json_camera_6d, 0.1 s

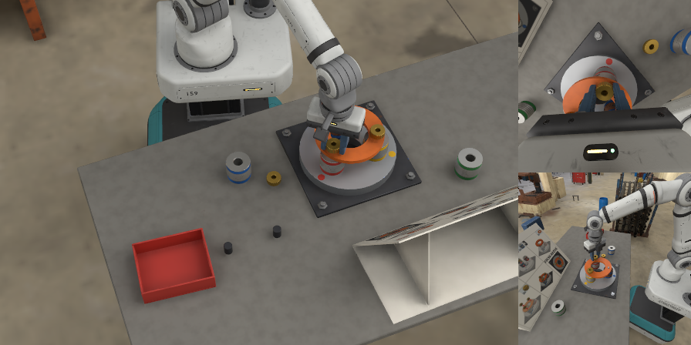R 158 -57 1796, 3 56 83, -95 -25 20, 30. Camera 1559, -2 -56 -83
{"arm": {"position": [0.158, -0.057, 1.796], "rotation": [-0.322, 0.786, -0.528, -0.946, -0.252, 0.202], "gripper": 0.030}}

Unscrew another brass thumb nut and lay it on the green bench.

{"arm": {"position": [0.158, -0.058, 1.796], "rotation": [0.109, 0.820, -0.562, -0.994, 0.105, -0.039], "gripper": 0.000}}
